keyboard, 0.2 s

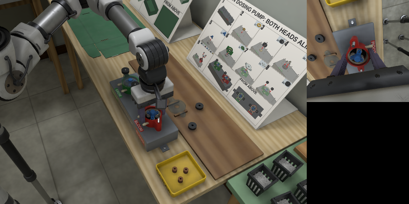R -1 626 529, 0 100 0, -88 0 -47, 58. Base. Camera 706, 0 73 68, 100 0 0

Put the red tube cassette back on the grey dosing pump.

> z14
